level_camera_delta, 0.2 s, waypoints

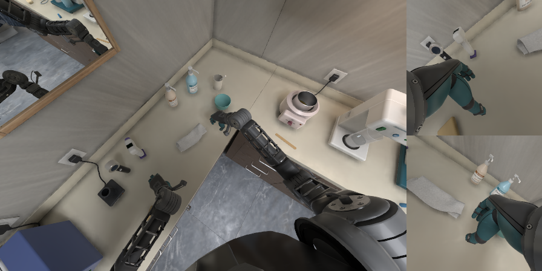R 82 718 367, 0 100 0, -68 0 73, 45, tips 15 17 125, 21 76 125, 4 77 125, -12 77 122. L -200 743 47, 1 100 1, 80 0 -60, 81, tips 14 1 125, 21 -95 126, 3 -95 125, -12 -95 121. Base. Camera 1696, 0 92 39, 100 0 0

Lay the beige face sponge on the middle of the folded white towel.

R523488517500500500499t500500499r500500500 L466509406500488500499t500500500i500500500m500501501r500500500 B500500500
